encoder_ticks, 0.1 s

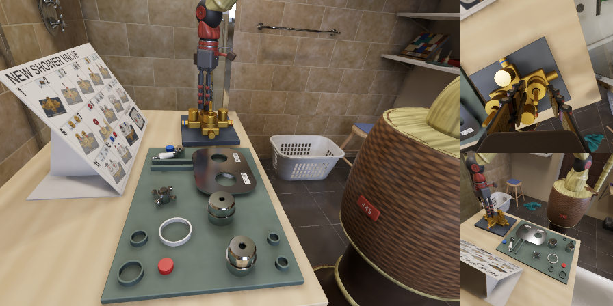R joints 47 38 27 66 1 49 -23, 511 -505 95, 0 2 -100, -42 -91 -2, 43. Torso joints 258. Camera 631 310 372, -23 -83 -51, -97 22 8
2581,2485,2353,2804,2062,2605,1790,43,258

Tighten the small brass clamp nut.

2580,2488,2352,2801,2062,2607,1791,7,258
